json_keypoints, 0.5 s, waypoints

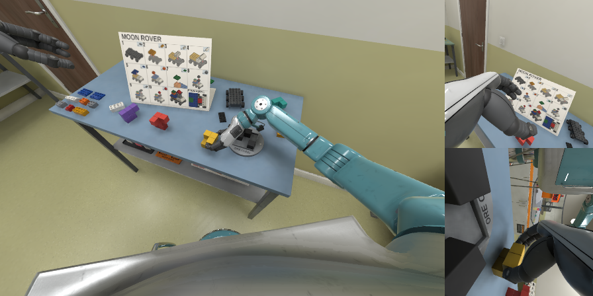R 496 -30 44, 42 64 -64, -83 55 1, 51, tips 15 12 124, 21 77 125, 5 78 125. L 527 274 372, 37 -72 -58, -89 -45 0, 69, tips 15 -5 124, 21 -88 125, 4 -89 126. Base. Camera 139 -11 526, 55 -8 -83, -15 -99 0
{"right": {"points": [446.3, -107.0, 121.1, 526.0, -49.6, 43.5, 467.0, -10.4, 44.3], "thumb": [15.2, 11.6, 124.4], "index": [21.1, 77.3, 125.2], "middle": [4.5, 77.6, 125.0]}, "left": {"points": [483.2, 361.3, 442.2, 488.0, 254.3, 372.4, 566.9, 294.5, 372.2], "thumb": [15.0, -4.8, 124.3], "index": [21.4, -88.1, 125.4], "middle": [4.0, -88.8, 125.8]}, "base": [0.0, 0.0, 0.000]}

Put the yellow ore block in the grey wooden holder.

{"right": {"points": [452.8, -111.2, 137.2, 527.4, -50.5, 60.2, 481.2, -19.2, 60.4], "thumb": [16.2, 29.9, 122.4], "index": [21.1, 66.3, 124.2], "middle": [4.5, 68.7, 124.1]}, "left": {"points": [483.2, 361.3, 442.2, 487.8, 254.2, 372.4, 567.0, 294.6, 372.3], "thumb": [15.1, -4.0, 124.2], "index": [21.3, -88.3, 125.4], "middle": [4.0, -89.3, 125.7]}, "base": [0.1, 0.1, 0.000]}
